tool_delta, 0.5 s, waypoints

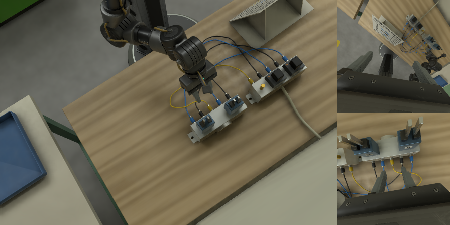R 37 986 321, 20 93 -29, -81 -1 -59, 40. L 268 540 642, 0 100 0, -49 0 -87, 110. Base. Camera 1111, -8 96 26, 100 8 0

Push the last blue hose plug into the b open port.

R494587470486509478525 L500500500 B500500500
